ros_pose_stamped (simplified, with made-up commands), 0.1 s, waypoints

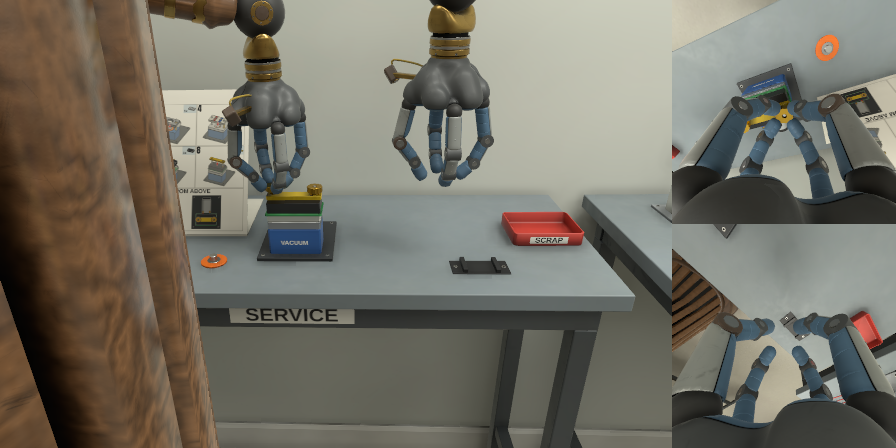R 561 -461 178, 0 0 -100, -6 -100 0, 44, tips 0 -32 179, 32 0 179, 0 32 179, -32 0 179. L 647 -178 141, 0 0 -100, -31 95 0, 21, tips 0 21 177, 20 -1 178, 0 -19 177, -20 0 177. Base. Camera -231 -221 465, 90 -7 -43, -9 -100 -2
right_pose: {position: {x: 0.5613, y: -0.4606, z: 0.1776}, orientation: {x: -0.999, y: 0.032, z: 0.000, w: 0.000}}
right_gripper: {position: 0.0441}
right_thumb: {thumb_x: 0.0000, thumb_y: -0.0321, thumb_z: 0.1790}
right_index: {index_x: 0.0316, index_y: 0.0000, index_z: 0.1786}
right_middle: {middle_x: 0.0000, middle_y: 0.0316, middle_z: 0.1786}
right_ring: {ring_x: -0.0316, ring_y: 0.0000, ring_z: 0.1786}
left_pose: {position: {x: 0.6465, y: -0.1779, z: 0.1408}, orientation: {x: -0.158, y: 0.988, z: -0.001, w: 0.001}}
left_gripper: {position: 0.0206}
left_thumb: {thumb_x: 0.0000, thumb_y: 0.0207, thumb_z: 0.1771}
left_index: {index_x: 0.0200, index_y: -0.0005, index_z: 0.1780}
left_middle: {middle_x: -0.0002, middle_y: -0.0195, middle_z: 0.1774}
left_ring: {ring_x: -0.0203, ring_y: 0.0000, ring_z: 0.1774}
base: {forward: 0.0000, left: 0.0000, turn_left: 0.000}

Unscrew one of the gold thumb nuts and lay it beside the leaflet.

right_pose: {position: {x: 0.5615, y: -0.4601, z: 0.1776}, orientation: {x: -0.999, y: 0.032, z: 0.000, w: 0.000}}
right_gripper: {position: 0.0437}
right_index: {index_x: 0.0320, index_y: 0.0000, index_z: 0.1787}
right_middle: {middle_x: 0.0000, middle_y: 0.0320, middle_z: 0.1787}
right_ring: {ring_x: -0.0320, ring_y: 0.0000, ring_z: 0.1787}
left_pose: {position: {x: 0.6459, y: -0.1765, z: 0.1392}, orientation: {x: -0.355, y: 0.935, z: 0.000, w: 0.001}}
left_gripper: {position: 0.0064}
left_thumb: {thumb_x: 0.0000, thumb_y: 0.0042, thumb_z: 0.1674}
left_index: {index_x: -0.0074, index_y: -0.0004, index_z: 0.1612}
left_middle: {middle_x: 0.0001, middle_y: 0.0048, middle_z: 0.1623}
left_ring: {ring_x: 0.0042, ring_y: 0.0013, ring_z: 0.1622}
base: {forward: -0.0002, left: -0.0004, turn_left: 0.000}
